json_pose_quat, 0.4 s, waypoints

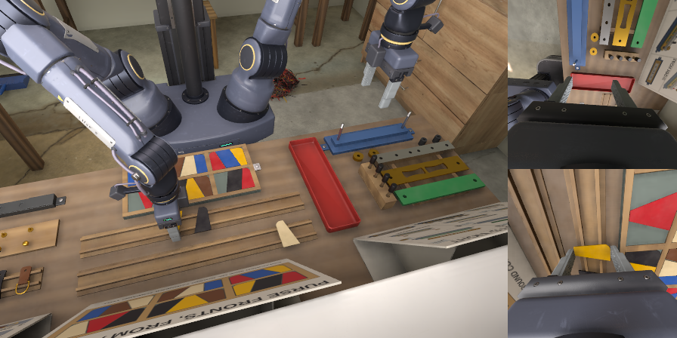R 438 -117 12, 1 0 -100, -100 0 -1, 68. L 339 391 232, 0 0 -100, 100 0 0, 75. Camera 847 -46 674, -61 18 -77, 26 97 2
{"right": {"position": [0.438, -0.117, 0.012], "rotation": [0.002, -0.707, 0.707, -0.002], "gripper": 0.068}, "left": {"position": [0.339, 0.391, 0.232], "rotation": [0.000, -0.707, -0.707, 0.001], "gripper": 0.075}}

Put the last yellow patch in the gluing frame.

{"right": {"position": [0.434, -0.115, 0.032], "gripper": 0.065}}
